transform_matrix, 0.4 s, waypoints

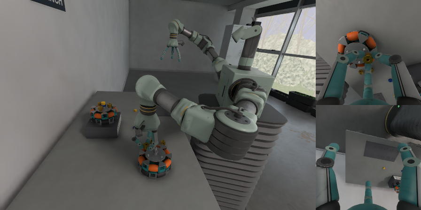R 450 -410 365, 0 0 -100, 0 100 0, 142, tips 0 -82 147, 71 41 147, -71 41 147. L 429 392 117, 1 0 -100, 89 46 1, 19, tips 0 17 146, 16 -9 147, -14 -9 146. Base. Camera 314 865 513, 15 -90 -41, -98 -20 7
right matrix: -1.000 0.000 0.002 0.450 0.000 1.000 -0.004 -0.410 -0.002 -0.004 -1.000 0.365; gripper: 0.142; thumb: 0.000 -0.082 0.147; index: 0.071 0.041 0.147; middle: -0.071 0.041 0.147
left matrix: -0.460 0.888 0.006 0.429 0.888 0.460 0.001 0.392 -0.002 0.006 -1.000 0.117; gripper: 0.019; thumb: 0.000 0.017 0.146; index: 0.016 -0.009 0.147; middle: -0.014 -0.009 0.146
base: 0.000 0.000 0.000

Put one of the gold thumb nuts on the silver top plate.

left matrix: -0.594 0.805 -0.003 0.418 0.805 0.594 0.003 0.397 0.005 -0.001 -1.000 0.109; gripper: 0.004; thumb: 0.000 0.004 0.140; index: 0.000 0.002 0.137; middle: -0.001 -0.001 0.139
